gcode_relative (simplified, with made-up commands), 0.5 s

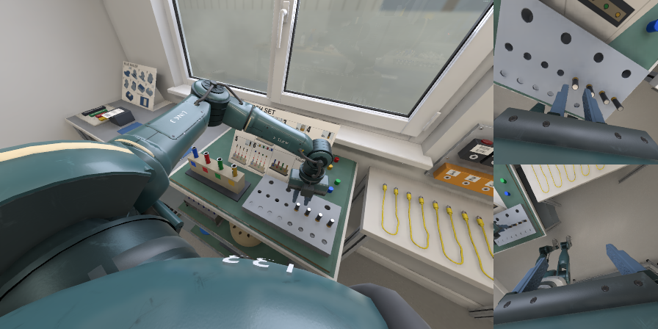R 380 -336 499, 0 0 -100, 0 -100 0, 110. L 464 102 105, -1 0 -100, 36 -93 0, 28. Base. Head 38 44. Camera 94 50 590, 57 44 -70, 61 -79 0

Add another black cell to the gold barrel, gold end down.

T2 G91 G1 X-0.5 Y1.0 Z-22.5
